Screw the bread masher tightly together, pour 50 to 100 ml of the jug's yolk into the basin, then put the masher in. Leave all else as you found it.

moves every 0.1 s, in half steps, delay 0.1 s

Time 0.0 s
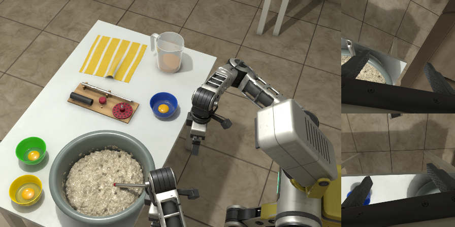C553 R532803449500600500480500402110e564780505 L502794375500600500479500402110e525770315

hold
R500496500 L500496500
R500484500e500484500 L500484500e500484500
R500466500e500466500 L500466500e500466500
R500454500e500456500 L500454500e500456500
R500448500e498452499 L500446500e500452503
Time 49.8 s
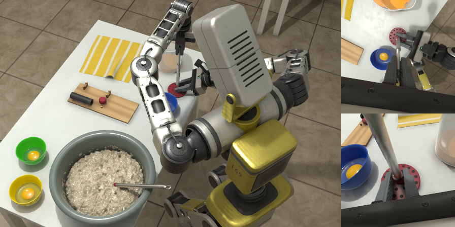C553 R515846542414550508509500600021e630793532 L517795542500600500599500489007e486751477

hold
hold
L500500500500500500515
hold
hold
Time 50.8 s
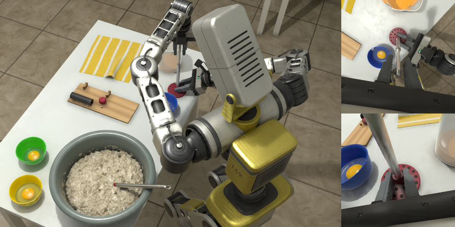C553 R515846542414550508509500600021e630793532 L517795542500600500600500503022e486751477

L500500500500390500500
L500500500500390500500
L500500500499390502500e503494500
L500500500499390502500
L500500500500390500500
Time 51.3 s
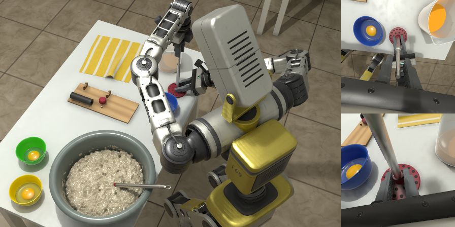C553 R515846542414550508509500600021e630793532 L517795542500600500539500592022e487750477

L500500500500390500500
L500500500500390500500e500496500
L500500500500390500500
L500500500500390500500
L500500500500390500500e502496501
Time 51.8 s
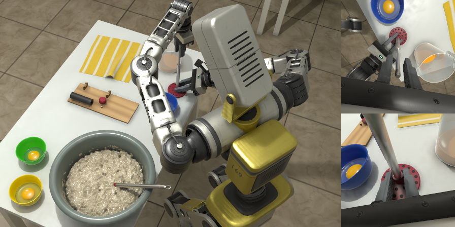C553 R515846542414550508509500600021e630793532 L517795542500600500440500580022e486750477

L500500500498390499500
L500498500500390500500
L500500500500390500500e502492501
L500500500500390500500
L500500500500390500500
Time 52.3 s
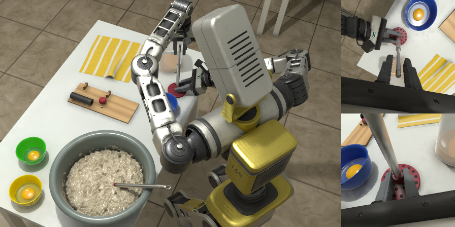C553 R515846542414550508509500600021e630793532 L517795542500600500401500489022e487749477

L501500498498390499500
L500500500498396499500e501494498
L500500500500436500500
L500500500500478500500
hold
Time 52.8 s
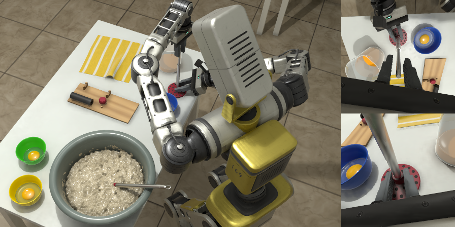C553 R515846542414550508509500600021e630793532 L517795542500600500439500421022e487748477

L500500500500500500478
hold
hold
hold
L500500500500508500500
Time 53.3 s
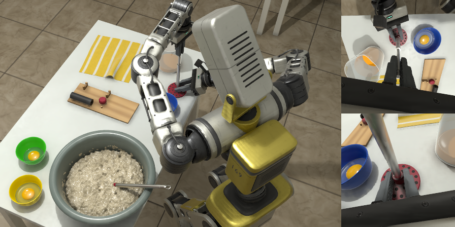C553 R515846542414550508509500600021e630793532 L517795542500600500440500420007e487748477

L500500500500546500500
L500500500500588500500
L500500500500606500500
L500500500500610500500e500502500
L500500500501610498500
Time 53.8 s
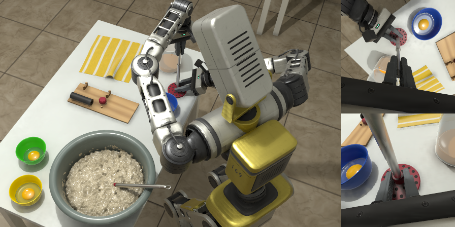C553 R515846542414550508509500600021e630793532 L517795542500600500404500473007e487749477

L500500500501610498500
L500500500501610498500e500498503
L502500501501610498500
L502500501501610498500
L500500500501610498500
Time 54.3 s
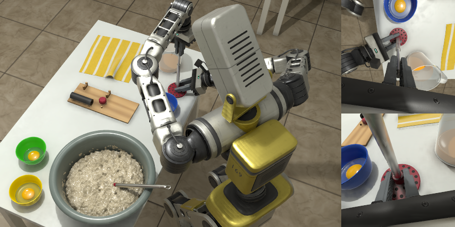C553 R515846542414550508509500600021e630793532 L517795542500600500428500570007e487749477

L500500500501610498500e499500502
L500500500501610498500
L500500500500612500500
L500500500500612500500
L500500500500610500500e500498500
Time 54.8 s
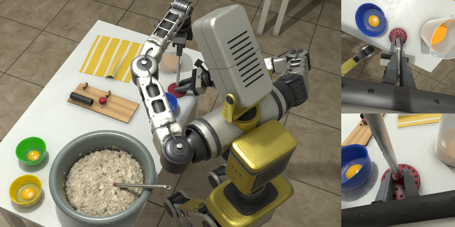C553 R515846542414550508509500600021e630793532 L517795542499600500525500597007e487750477

L500500500500610500500
L500500500498610499500
L500500500498610499500
L500500500500610500500e500500500
L500500500501604498500
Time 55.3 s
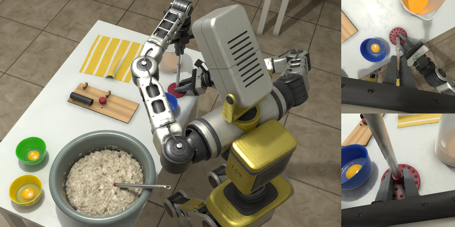C553 R515846542414550508510500600021e630793532 L517795542500600500596500528008e487751477

L500500500501566498500
hold
hold
L500500500500500500500
L500500500500500500535
hold
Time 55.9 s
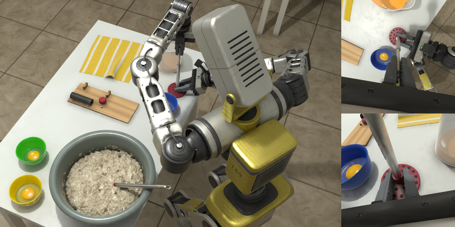C553 R515846542414550508509500600021e630793532 L517795542500600500599500489008e487751477

hold
hold
hold
hold
L500472500
L500442500
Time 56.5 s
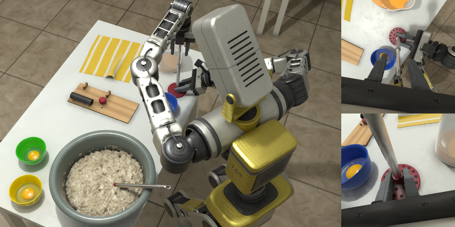C553 R515846542414550508509500600021e630793532 L517795542500600500599500489043e487751477

L500424500504496498500e508454494
L493426499510492498500
L469450497515484497500
L444482491520476499500
L421506487520470499500
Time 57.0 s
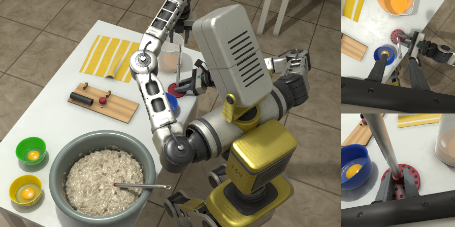C553 R515846542414550508509500600021e630793532 L515779542501600505600500494043e484742474

L407522483518468497500
L401532480514470499500
L402534479510472501500e432520447
L405538479509472502500e441520446
L402540479509472502500e446524446
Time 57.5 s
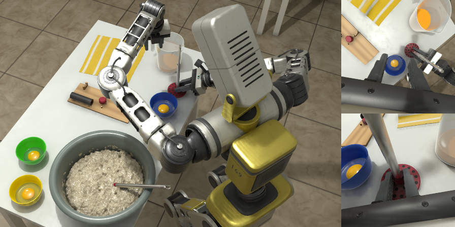C553 R515846542414550508509500600021e630793532 L489784537497597522597497524043e462747461

L402544479506472502500e455526451
L404546480506472502500e463524455
L406548480506472505500
L406550480506472505500
L406552480505470507500
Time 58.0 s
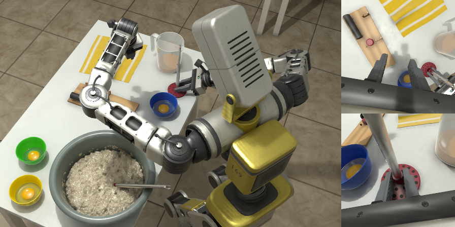C553 R515846542414550508509500600021e630793532 L463796531488595527588497548043e450754448

L408556481503466508500
L412558482505466510500
L415564482504466511500
L421564485505464512500
L431564488504464514500e501518498
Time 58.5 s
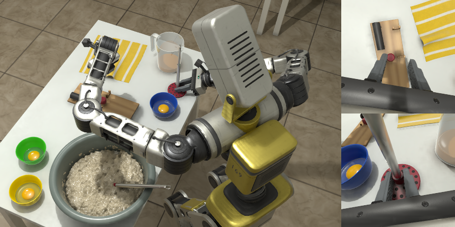C553 R515846542414550508509500600021e630793532 L438812526473593525569500573043e445762441

L441564489504466514500
L451564492503468515500
L466562494502474513500
L477552499501484508500
L489530501502494504500
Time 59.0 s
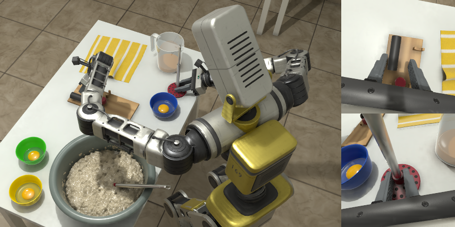C553 R515846542414550508509500600021e630793532 L423830524455588517543505590043e447769443

hold
hold
hold
L494522498
L488542495500498500500
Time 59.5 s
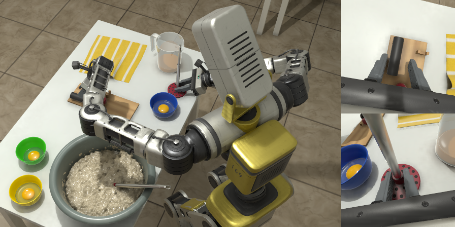C553 R515846542414550508509500600021e630793532 L421833524453587516541505591043e448771444

L488546495
L492538501
L494536500
L494532500
L494518500
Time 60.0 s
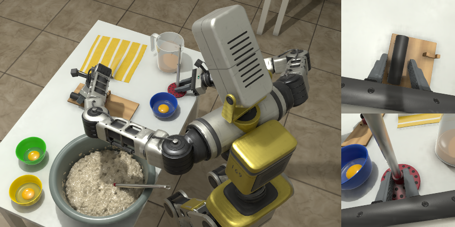C553 R515846542414550508509500600021e630793532 L419844524453587516540505592043e450776446

L499504502
hold
L502500501500500500460
L500500500500500500460
L500500500500500500469
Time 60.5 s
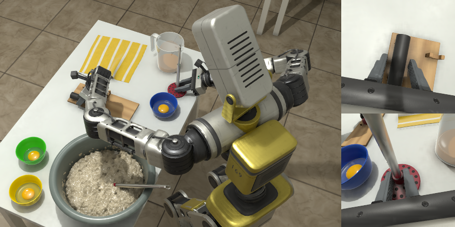C553 R515846542414550508509500600021e630793532 L418847524453587516540505592031e451778446

hold
hold
hold
L504472498
L513444498500500497500
L523434498502500489500
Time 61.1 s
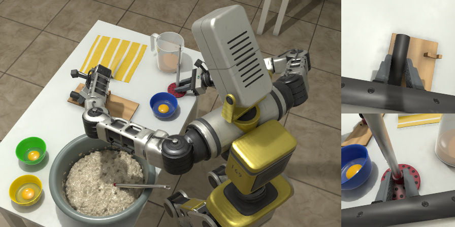C553 R515846542414550508509500600021e630793532 L419843524453587516540505592027e450777446

L534442500503500479500
L547446504505498470500
L559446506504496464500e492472493
L569442506503496463500
L577438506501494462500
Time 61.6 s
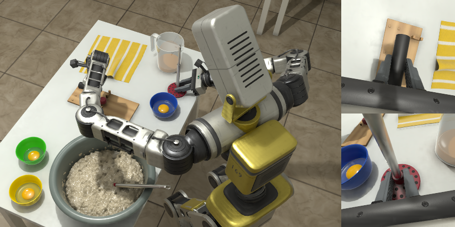C553 R515846542414550508509500600021e630793532 L431827524475595519538492592027e446769442

L584434509500494460500
L587432512499494462500
L590432512499492465500
L589432513498492466500
L590432515495492466500
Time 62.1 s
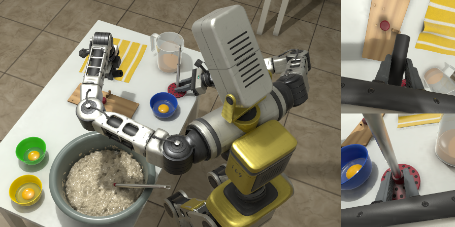C553 R515846542414550508509500600021e630793532 L455808526508598518527480594027e447764444

L589434516495492466500e516478530
L588434518495492466500
L588432518493490465500
L591434520493490465500
L590434522493490465500
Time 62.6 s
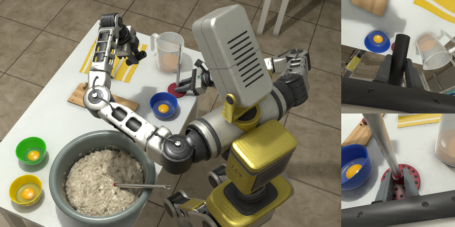C553 R515846542414550508509500600021e630793532 L477792530535593515513480597027e453759453

L585438521492490464500
L582442521492490464500
L577446521492490464500e526494525
L571450522492490464500
L564456521490492462500
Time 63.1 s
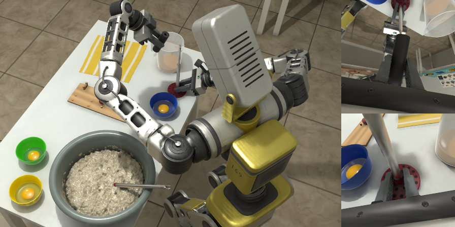C553 R515846542414550508509500600021e630793532 L502774537565575512497487599027e461757462

L558462518489492464500
L549470516490490465500
L542478515492492467500
L532498512494494476500
L523518510496498489500
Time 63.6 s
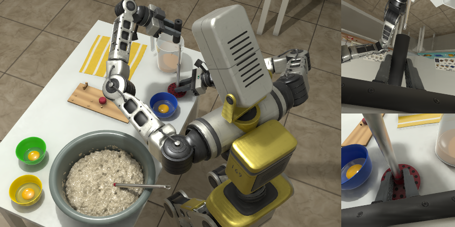C553 R515846542414550508509500600021e630793532 L516765541585552512487499599027e467761467

L512518505
hold
L500500500
hold
L500502500
L500508500
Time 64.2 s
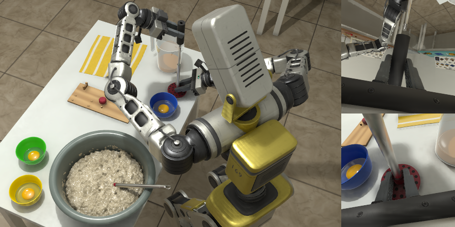C553 R515846542414550508509500600021e630793532 L518768542586550512486500599027e468764467

L498516499
L498516499
L500510500
L500508500
L500508500
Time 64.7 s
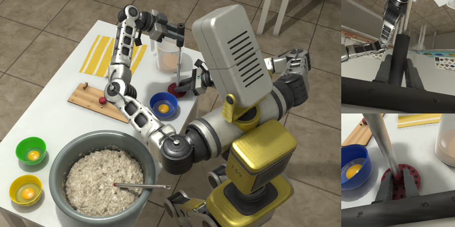C553 R515846542414550508509500600021e630793532 L518771542586550512486500599027e467766467

L498508499
L500508500
hold
L500502500
hold
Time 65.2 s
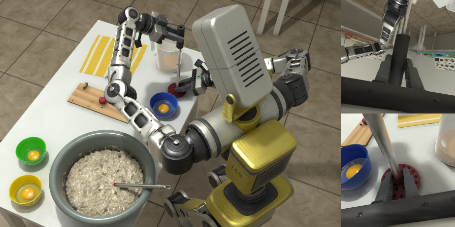C553 R515846542414550508509500600021e630793532 L518773542586550512486500599027e467767467

hold
L500524500e495510493
L500550500e494522492
L500564500e497532492
L500564500e499534492
L500560500e501530493
